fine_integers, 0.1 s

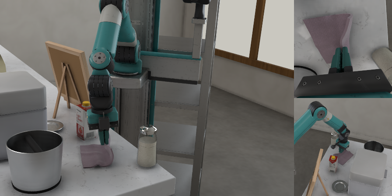R 710 -44 981, -3 6 -100, -44 90 7, 3. Camera 1817 310 1524, -93 -18 -32, -21 98 5
70981,-4370,98126,7051,-30395,-1091,310

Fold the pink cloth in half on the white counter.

72077,-6852,97721,7117,-30107,-2394,421
